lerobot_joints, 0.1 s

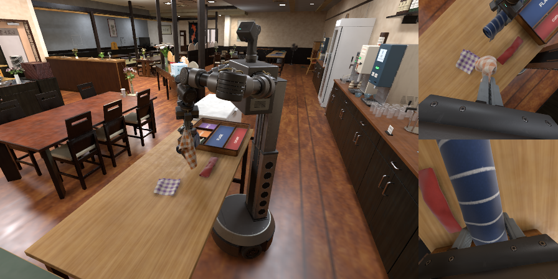R joints 80 9 -115 98 -65 -13 121, 436 -78 140, 0 0 -100, 84 -54 0, 59. L joints 106 49 -98 117 -71 17 72, 471 240 406, -1 -31 -95, -100 1 0, 2. Torso joints 920. Base. Camera 567 1246 841, -19 -87 -45, -98 21 0
{"right_j1.pos": 80.2, "right_j2.pos": 8.6, "right_j3.pos": -115.1, "right_j4.pos": 98.1, "right_j5.pos": -64.7, "right_j6.pos": -13.3, "right_j7.pos": 121.4, "right_grip.pos": 54, "left_j1.pos": 105.7, "left_j2.pos": 48.6, "left_j3.pos": -97.7, "left_j4.pos": 117.4, "left_j5.pos": -71.4, "left_j6.pos": 17.5, "left_j7.pos": 72.2, "left_grip.pos": 2, "t1.pos": 919.9, "forward.pos": 0.0, "left.pos": 0.0, "turn_left.pos": 0.0}

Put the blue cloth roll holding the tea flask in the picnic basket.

{"right_j1.pos": 80.6, "right_j2.pos": 12.5, "right_j3.pos": -115.2, "right_j4.pos": 105.6, "right_j5.pos": -65.8, "right_j6.pos": -15.9, "right_j7.pos": 124.4, "right_grip.pos": 45, "left_j1.pos": 105.7, "left_j2.pos": 48.6, "left_j3.pos": -97.7, "left_j4.pos": 117.5, "left_j5.pos": -71.4, "left_j6.pos": 17.4, "left_j7.pos": 72.3, "left_grip.pos": 0, "t1.pos": 920.0, "forward.pos": 0.2, "left.pos": 0.0, "turn_left.pos": 0.0}
